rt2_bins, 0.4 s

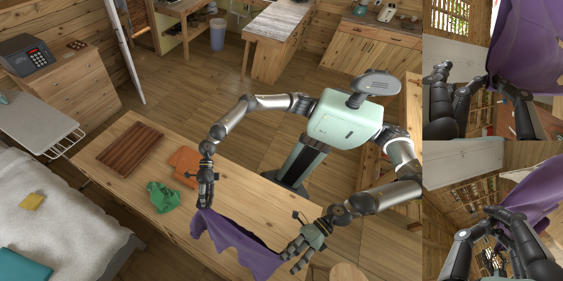R 865 -396 525, 80 42 -42, -47 0 -88, 0, tips 0 0 141, 23 -7 142, 0 14 151, -23 -8 141. L 864 -57 526, 80 -42 -42, -47 0 -88, 0, tips 0 8 145, 23 -78 145, 0 -9 148, -23 -78 145. Base. Camera 1087 -245 1312, -52 -30 -80, -52 86 2

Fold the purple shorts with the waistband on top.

0 128 129 129 128 128 128 255 128 128 128 128 128 128 128 128 128 128 128 128 128 128 128 128 128 128 255 128 128 128 128 128 128 128 128 128 128 128 128 128 128 128
